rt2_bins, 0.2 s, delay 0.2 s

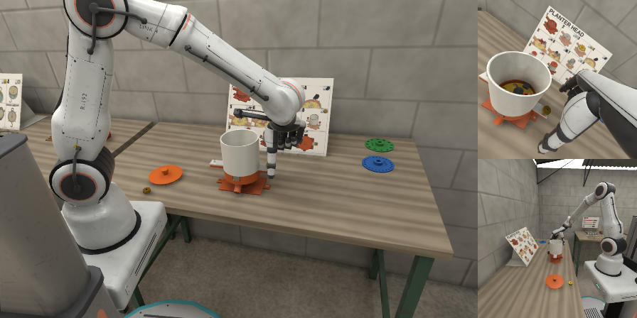R 372 -423 123, 6 8 -100, 99 -12 5, 99, tips 21 -16 175, 22 148 177, 9 62 106, -14 57 93, -31 55 84. Base. Camera -460 -455 627, 84 15 -52, 13 -99 -7

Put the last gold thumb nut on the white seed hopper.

0 127 129 131 128 129 124 71 128 129 128 128 126 128 128 128 128 128 128 128 128 128 128 128 128 128
